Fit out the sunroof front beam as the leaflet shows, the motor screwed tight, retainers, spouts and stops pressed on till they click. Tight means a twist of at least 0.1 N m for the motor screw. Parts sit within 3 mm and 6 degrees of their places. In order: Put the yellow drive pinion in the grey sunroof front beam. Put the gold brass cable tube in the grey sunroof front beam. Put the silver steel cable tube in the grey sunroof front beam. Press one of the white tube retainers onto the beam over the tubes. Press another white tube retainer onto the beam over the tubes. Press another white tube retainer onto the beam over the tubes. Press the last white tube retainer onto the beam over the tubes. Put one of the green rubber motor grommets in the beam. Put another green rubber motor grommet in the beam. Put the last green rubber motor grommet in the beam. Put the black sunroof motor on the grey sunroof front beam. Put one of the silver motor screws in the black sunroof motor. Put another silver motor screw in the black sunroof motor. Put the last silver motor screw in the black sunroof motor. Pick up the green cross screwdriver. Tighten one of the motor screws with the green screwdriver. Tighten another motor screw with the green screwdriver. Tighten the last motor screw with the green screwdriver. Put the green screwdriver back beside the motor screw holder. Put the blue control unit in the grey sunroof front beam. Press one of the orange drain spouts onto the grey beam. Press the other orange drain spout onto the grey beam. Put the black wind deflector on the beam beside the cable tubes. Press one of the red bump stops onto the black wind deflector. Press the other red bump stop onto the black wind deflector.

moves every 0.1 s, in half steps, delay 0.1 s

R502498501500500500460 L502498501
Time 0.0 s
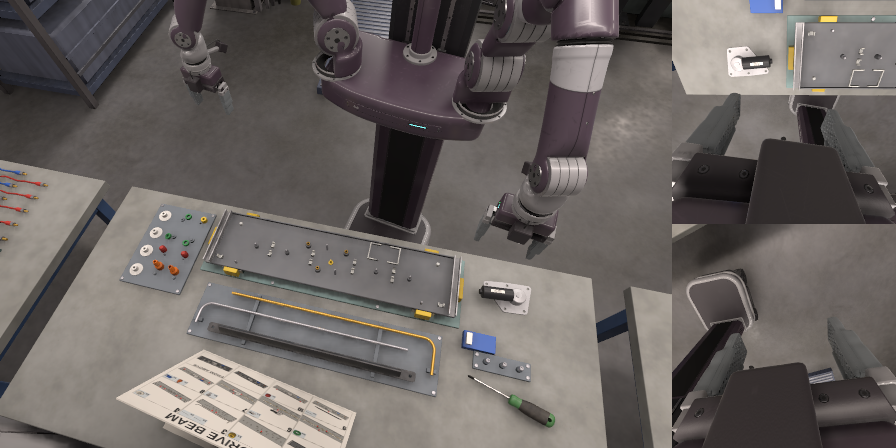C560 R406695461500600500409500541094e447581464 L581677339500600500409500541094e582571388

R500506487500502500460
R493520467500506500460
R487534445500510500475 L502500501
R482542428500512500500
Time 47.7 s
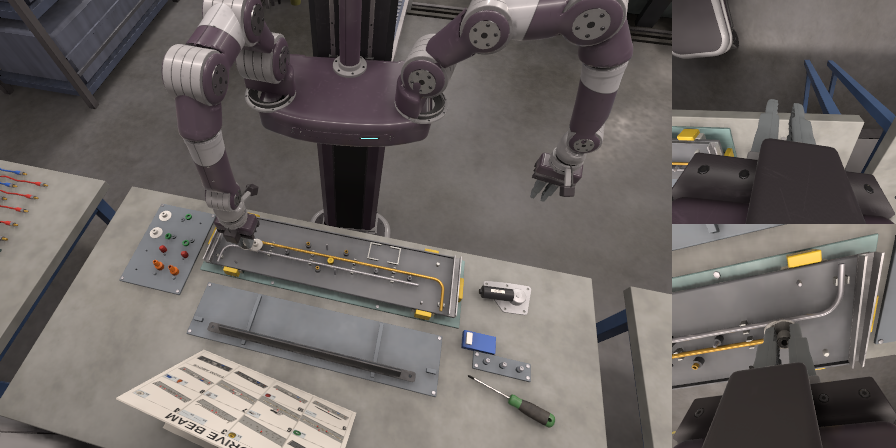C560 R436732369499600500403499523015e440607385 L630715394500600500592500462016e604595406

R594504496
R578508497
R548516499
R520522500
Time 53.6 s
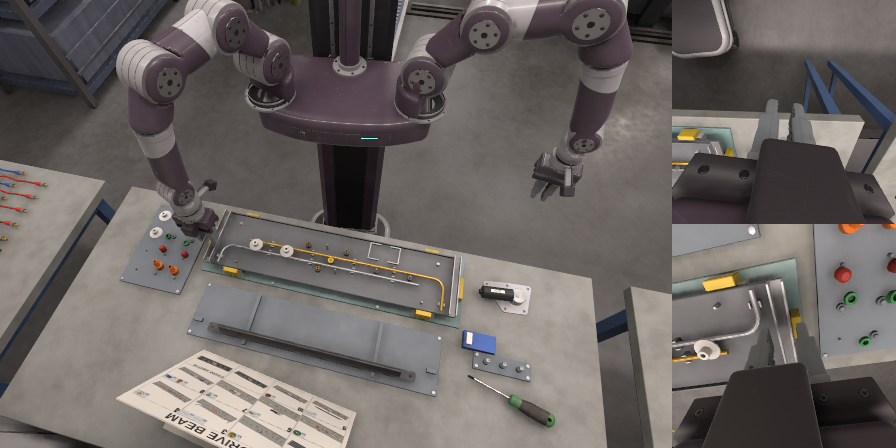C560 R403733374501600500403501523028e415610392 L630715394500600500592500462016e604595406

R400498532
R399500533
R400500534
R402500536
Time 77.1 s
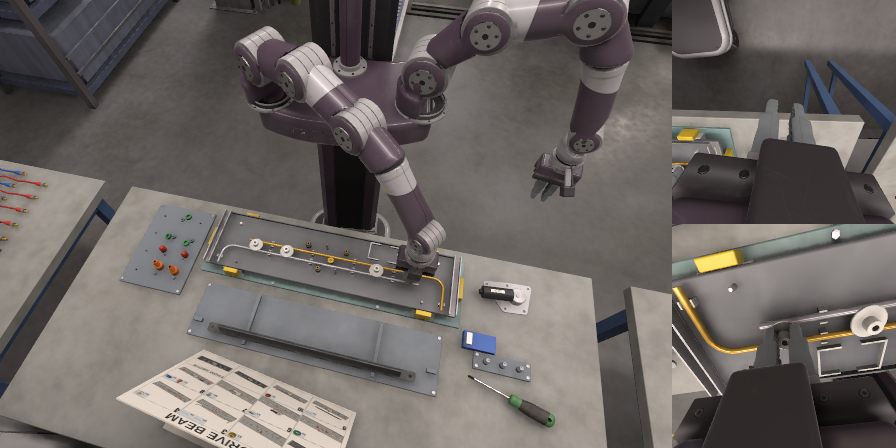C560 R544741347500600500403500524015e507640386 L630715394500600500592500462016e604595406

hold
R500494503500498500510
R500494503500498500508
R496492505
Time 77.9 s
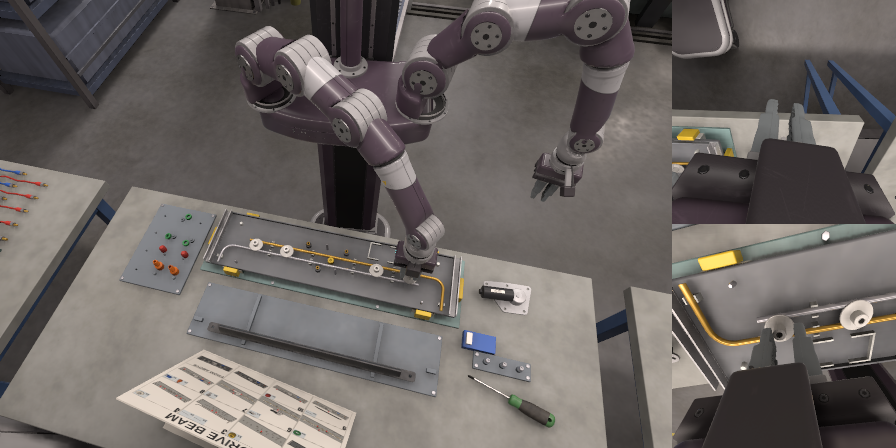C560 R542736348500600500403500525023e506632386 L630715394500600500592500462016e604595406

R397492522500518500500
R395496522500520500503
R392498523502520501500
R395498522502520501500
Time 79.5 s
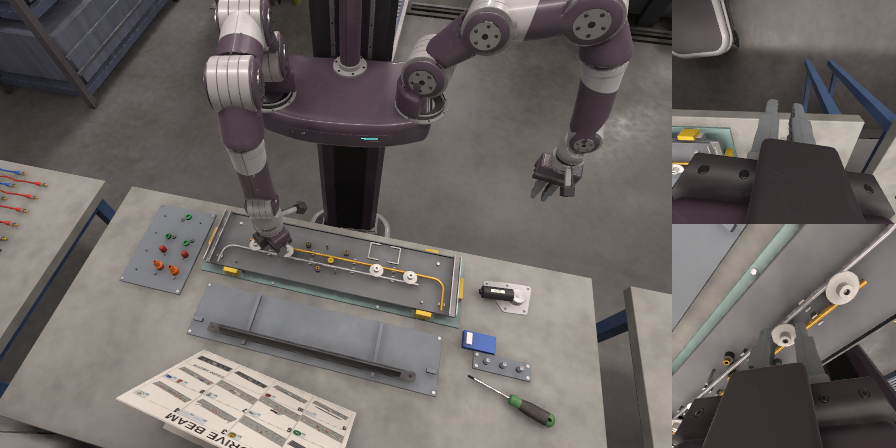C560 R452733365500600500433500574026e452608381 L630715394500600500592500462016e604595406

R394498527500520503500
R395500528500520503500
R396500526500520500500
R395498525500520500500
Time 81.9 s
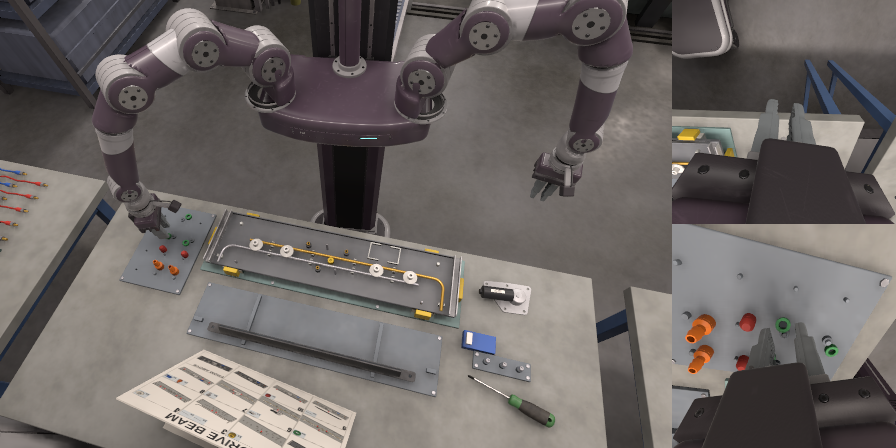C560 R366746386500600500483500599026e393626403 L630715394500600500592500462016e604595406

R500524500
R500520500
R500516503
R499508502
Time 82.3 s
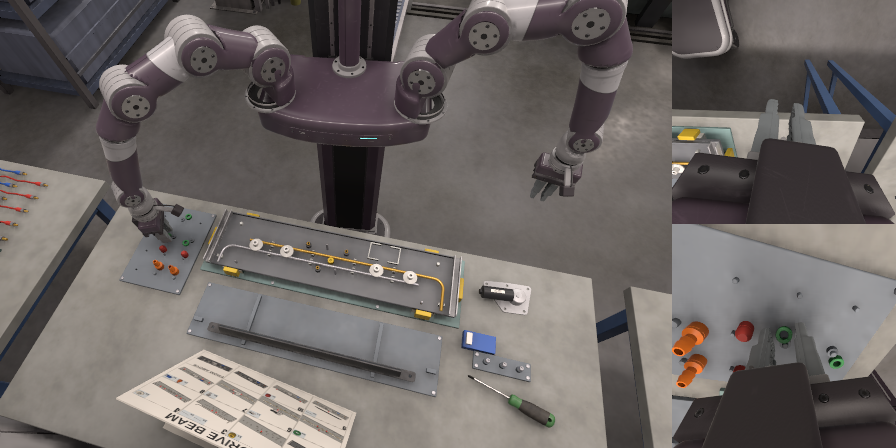C560 R366751385501600500482500598026e392631403 L630715394500600500592500462016e604595406

hold
hold
R502498501500500500491
hold
hold
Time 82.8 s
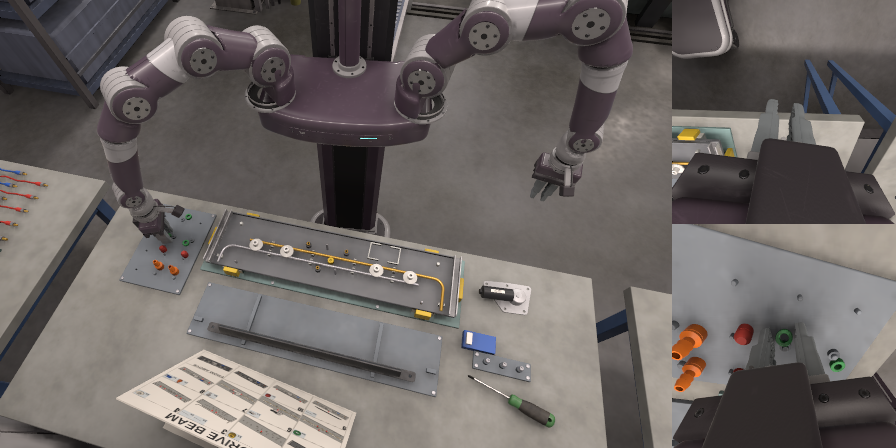C560 R366752385500600500482500598024e392632403 L630715394500600500592500462016e604595406

hold
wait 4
R502500501
hold
hold
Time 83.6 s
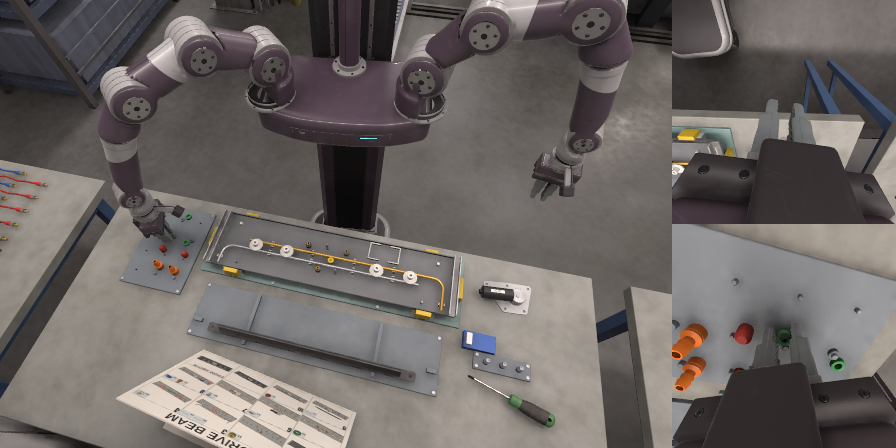C560 R366752385500600500482500598017e392632403 L630715394500600500592500462016e604595406

hold
R497500500
R493502500
R493504500
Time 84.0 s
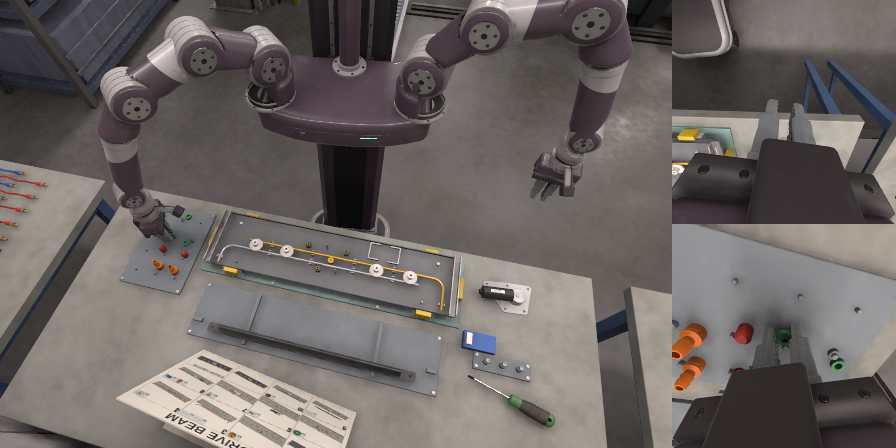C560 R366752385501600500482500598017e392633403 L630715394500600500592500462016e604595406

R494506501
hold
hold
R502500501
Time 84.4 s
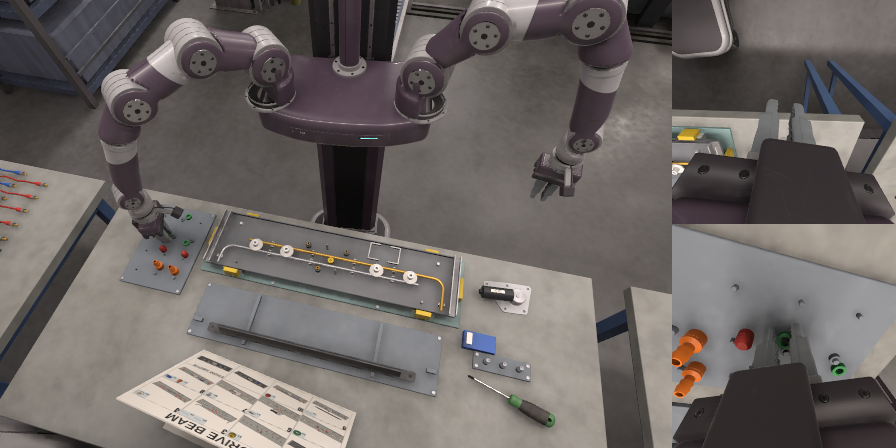C560 R365753385501600500482500598017e391634403 L630715394500600500592500462016e604595406

hold
hold
hold
R500476500
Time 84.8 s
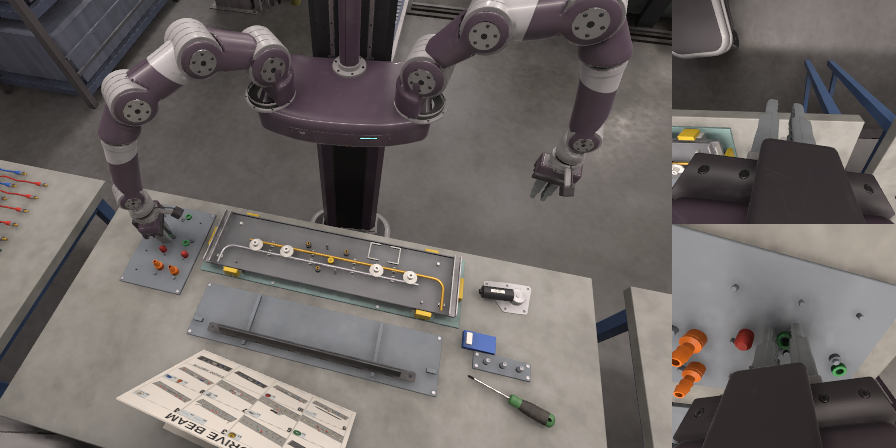C560 R365753385500600500482500598017e391634403 L630715394500600500592500462016e604595406

R500448500500498500500
R502424497
R514414495500498500500
R543432483500494500500
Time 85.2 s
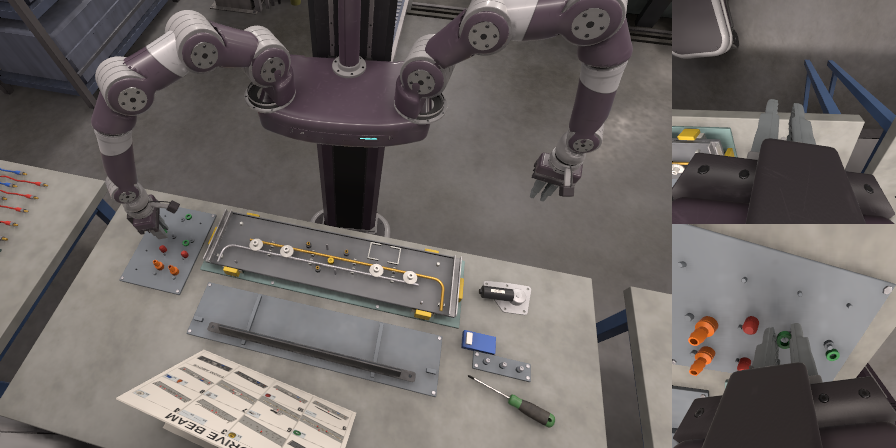C560 R366743385500600500481500598017e393625403 L630715394500600500592500462016e604595406

R573458468500488500500
R590480458501486498500
R594494456501486498500
R598500461501484498500
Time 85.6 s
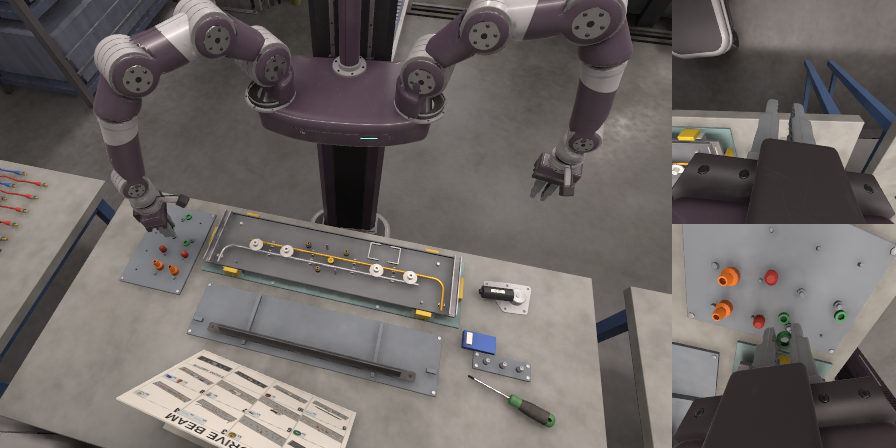C560 R380733378499600500474500596017e403613399 L630715394500600500592500462016e604595406

R600500466500484497500
R602498470500484497500
R601498474498486499500
R603500478498486499500
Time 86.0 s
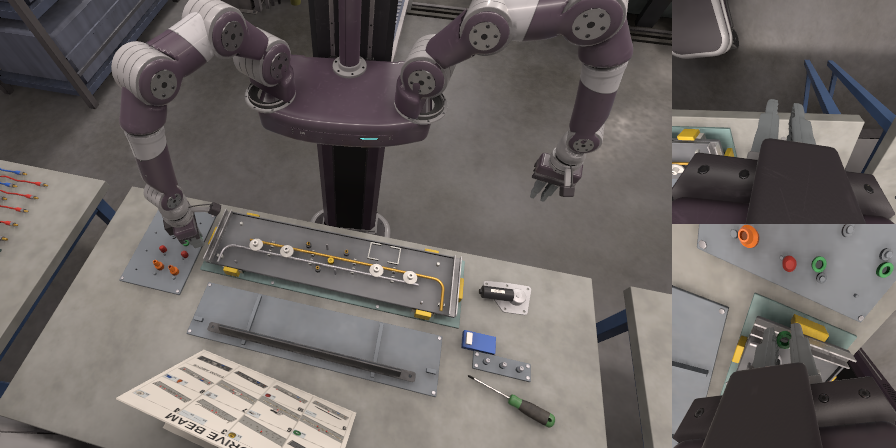C560 R402733370499600501462499593017e416610390 L630715394500600500592500462016e604595406

R603500484500484497500
R606500490500484497500
R605500498500484497500
R604498502498484499500
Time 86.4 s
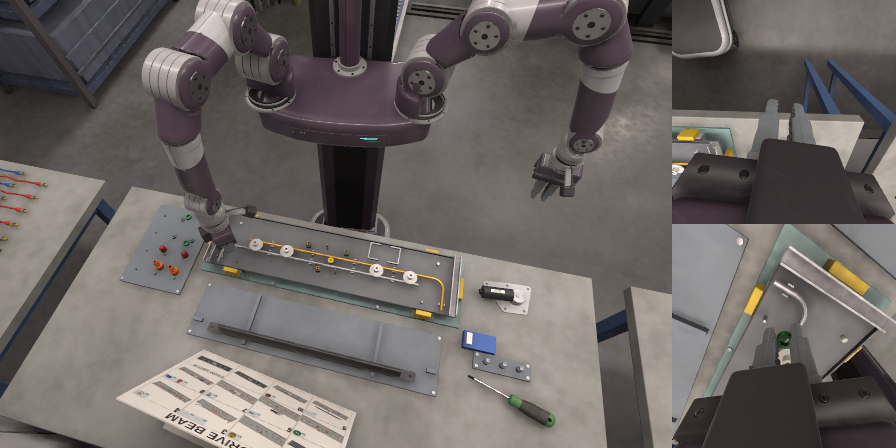C560 R425733367499600500452499588017e431608384 L630715394500600500592500462016e604595406

R604498506498484499500
R604500512500484497500
R603500516501484498500
R604500519501484498500
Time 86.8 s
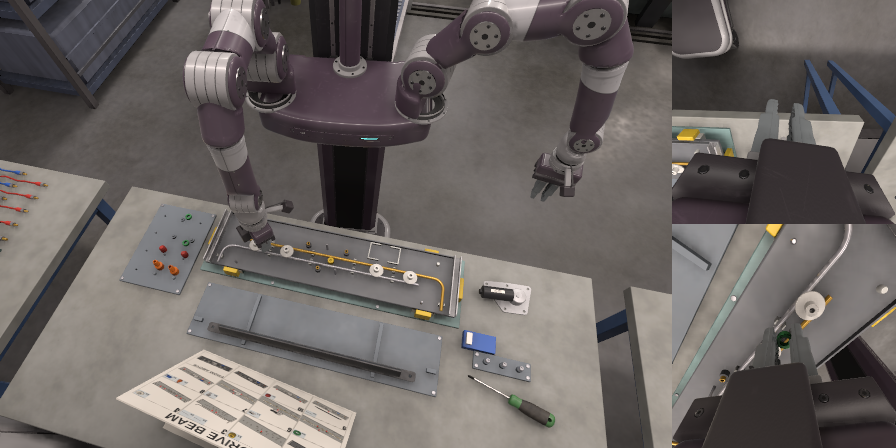C560 R448733368500600500442500581017e449607381 L630715394500600500592500462016e604595406

R598500520498486499500e582500515
R584506519498488499500e570508521 Le500502500
R565514514500490500500e553516523 Le501500498
R540520508e532524514 Le504500498
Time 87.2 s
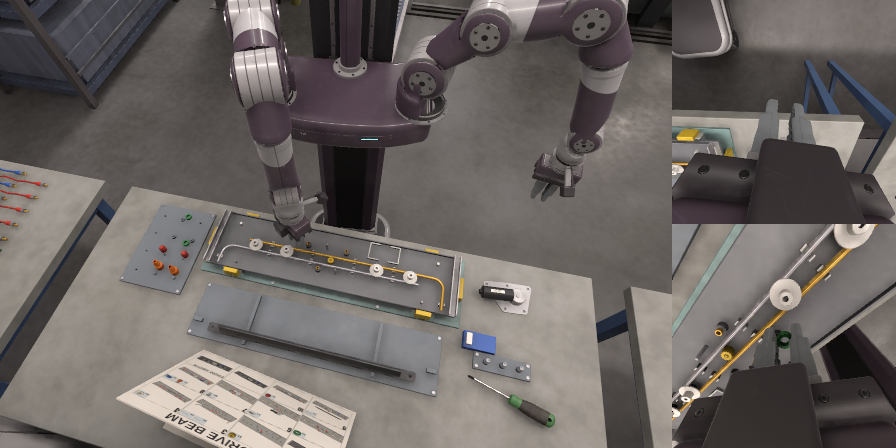C560 R469734372500600500433500574017e466608383 L630715394500600500592500462016e604595406

R515524504e514526505 Le504500498
R503516502
hold
hold
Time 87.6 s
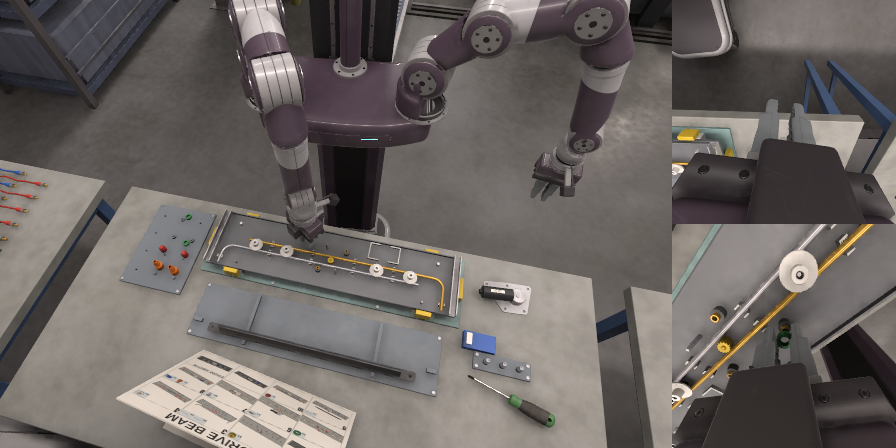C560 R475738373500600500432500573017e471612385 L630715394500600500592500462016e604595406

hold
hold
hold
R496500502
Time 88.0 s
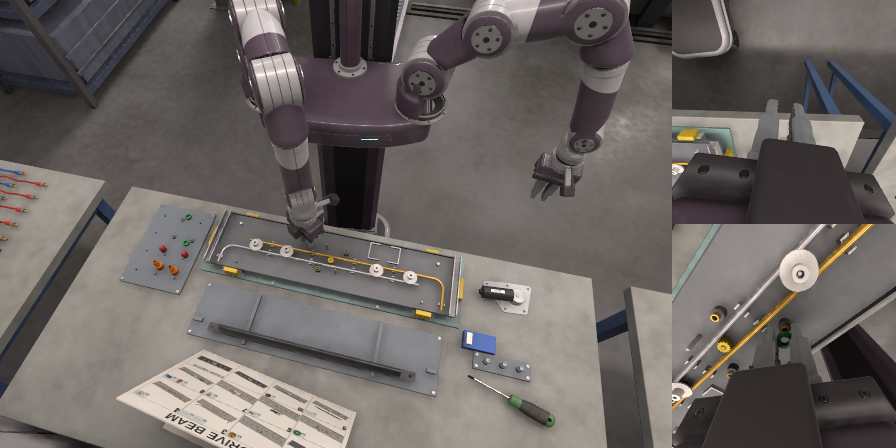C560 R475738373500600500432500573017e471612385 L630715394500600500592500462016e604595406

hold
hold
R499498502
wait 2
R497504500501498498500
R496510499
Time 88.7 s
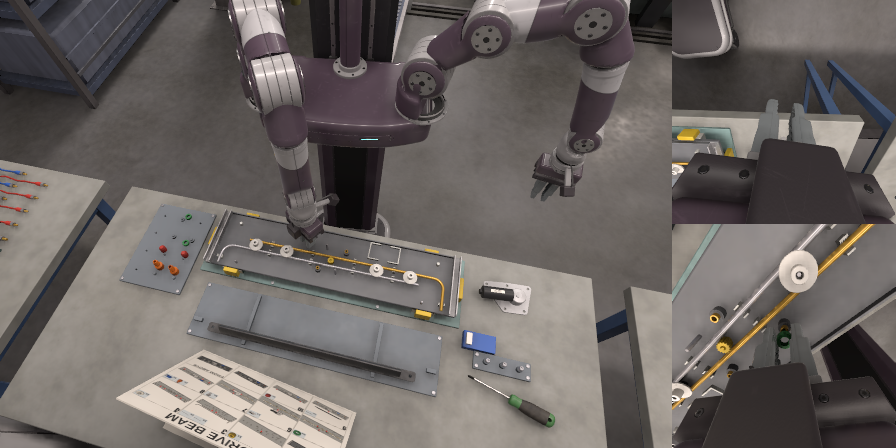C560 R475738373500600500432500573017e470612385 L630715394500600500592500462016e604595406

R497510498
R498506499
hold
R499500504
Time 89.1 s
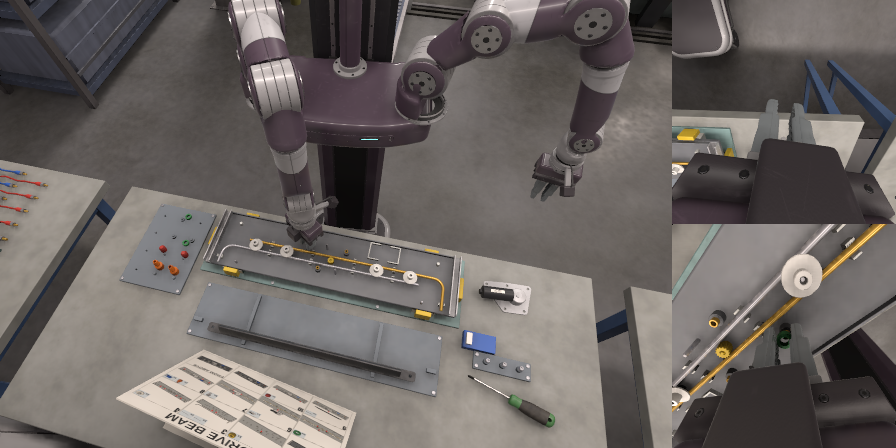C560 R474740372500600501431500572017e470614384 L630715394500600500592500462016e604595406

R498500506
R496500505
R496500502
R496500499
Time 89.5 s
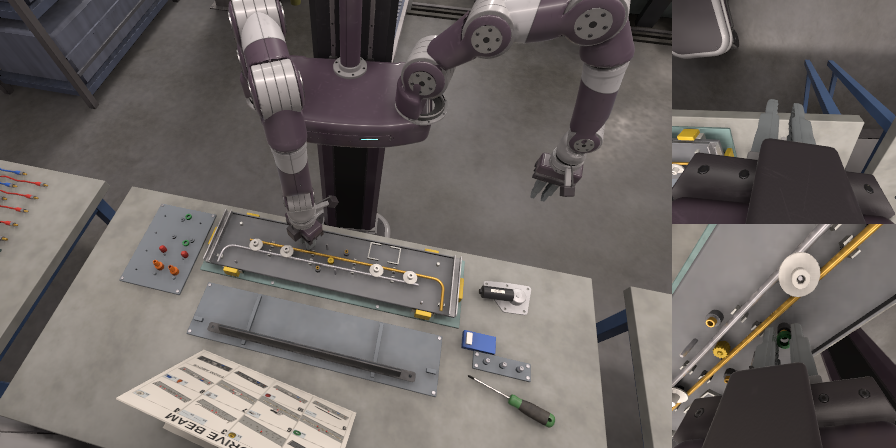C560 R474740373500600500431500572017e470615384 L630715394500600500592500462016e604595406

R498500499
R501500498
R502500501
R500500503
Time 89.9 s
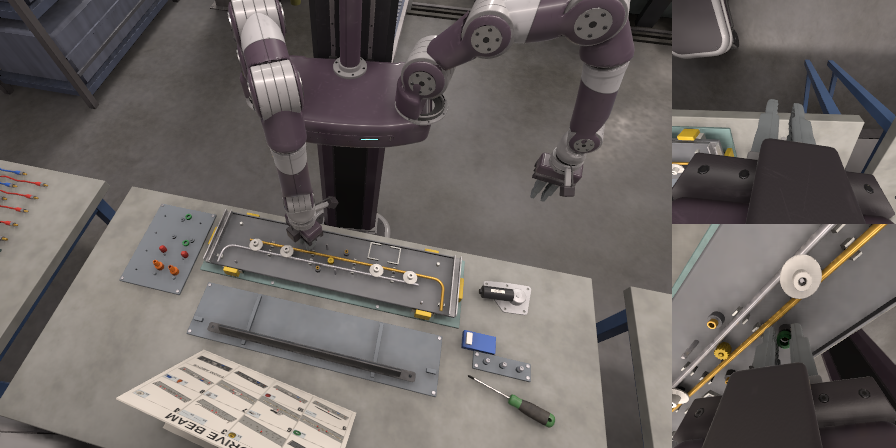C560 R474741372500600501431500572017e470615384 L630715394500600500592500462016e604595406

hold
R498502503
hold
hold
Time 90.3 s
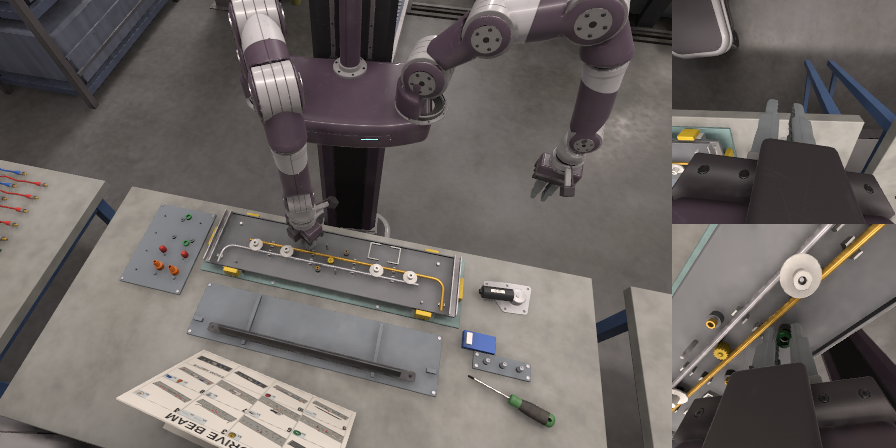C560 R474741373500600500431500572017e470615384 L630715394500600500592500462016e604595406

hold
R498498499
hold
R499498502
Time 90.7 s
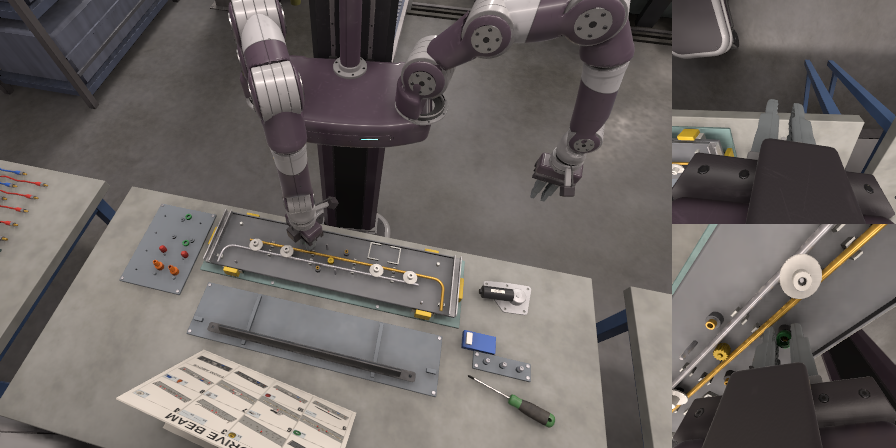C560 R474741373500600501431500572017e470615384 L630715394500600500592500462016e604595406

R500498503
R499500504
hold
R496500502
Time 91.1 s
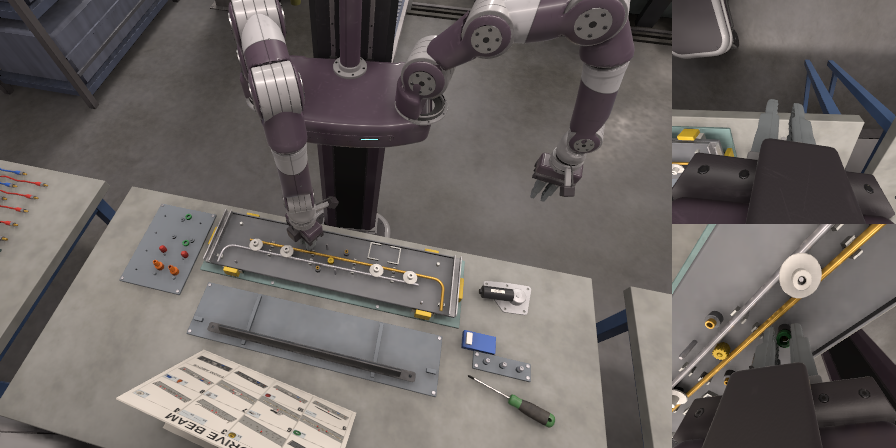C560 R474741373500600500431500572017e470615384 L630715394500600500592500462016e604595406

R496500499
hold
R500500500
hold
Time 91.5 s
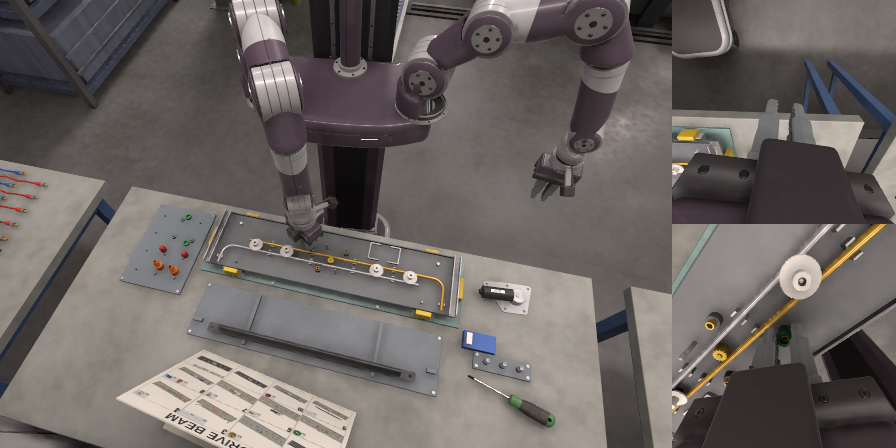C560 R474741373500600500431500572017e470616384 L630715394500600500592500462016e604595406

R500500503
R499502502
hold
hold
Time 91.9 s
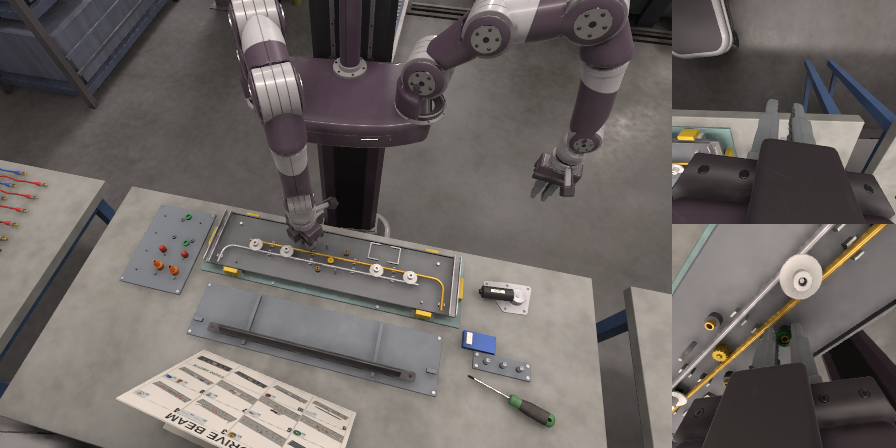C560 R474742373500600501431500572018e470616384 L630715394500600500592500462016e604595406

hold
R499502502
R499504502
R499506502
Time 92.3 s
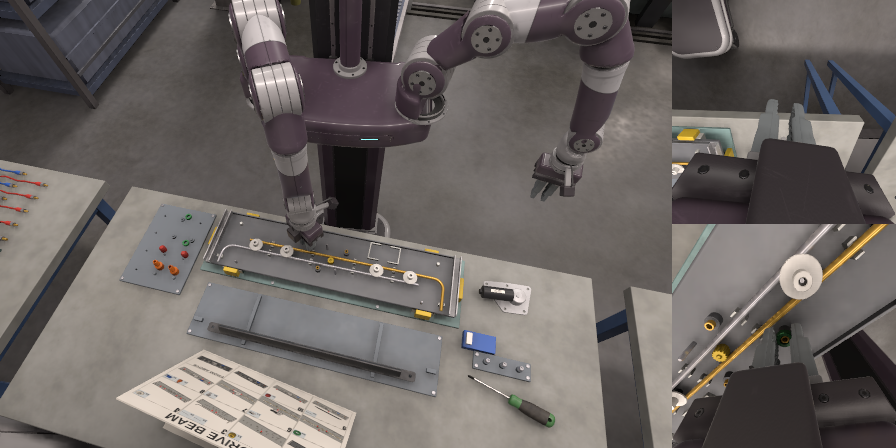C560 R474742373500600500431500572018e470616384 L630715394500600500592500462016e604595406

hold
R499498502
hold
hold
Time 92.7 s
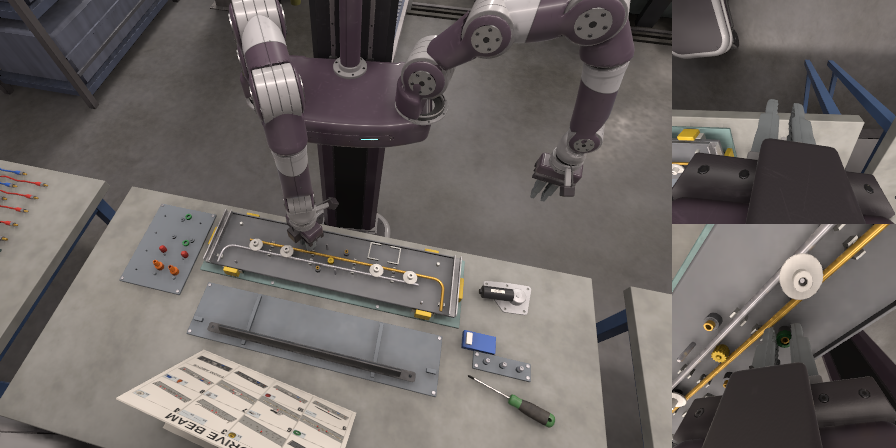C560 R474742373500600500431500572018e470616384 L630715394500600500592500462016e604595406

hold
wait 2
R497498500500500500507
hold
hold
